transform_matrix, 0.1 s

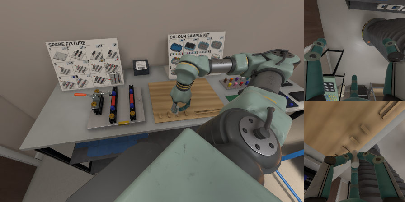R 255 -388 86, 0 0 -100, -93 37 0, 14, tips 0 -14 146, 14 8 146, -14 8 146. L 307 332 324, 0 0 -100, 0 -100 0, 142, tips 0 82 147, 71 -41 147, -71 -41 147. Base. Head -43 49. Camera 81 -54 552, 48 -45 -75, -68 -74 0
right matrix: -0.369 -0.929 0.001 0.255 -0.929 0.369 0.002 -0.388 -0.002 0.000 -1.000 0.086; gripper: 0.014; thumb: 0.000 -0.014 0.146; index: 0.014 0.008 0.146; middle: -0.014 0.008 0.146
left matrix: 1.000 0.002 -0.001 0.307 0.002 -1.000 -0.001 0.332 -0.001 0.001 -1.000 0.324; gripper: 0.142; thumb: 0.000 0.082 0.147; index: 0.071 -0.041 0.147; middle: -0.071 -0.041 0.147
base: 0.000 0.000 0.000
head: -0.744 0.851

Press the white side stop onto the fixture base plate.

right matrix: -0.328 -0.945 0.000 0.273 -0.945 0.328 0.003 -0.382 -0.003 0.001 -1.000 0.094; gripper: 0.000; thumb: 0.000 -0.003 0.141; index: 0.000 0.000 0.139; middle: 0.000 0.000 0.139
left matrix: 1.000 0.002 0.000 0.307 0.002 -1.000 -0.002 0.332 0.000 0.002 -1.000 0.324
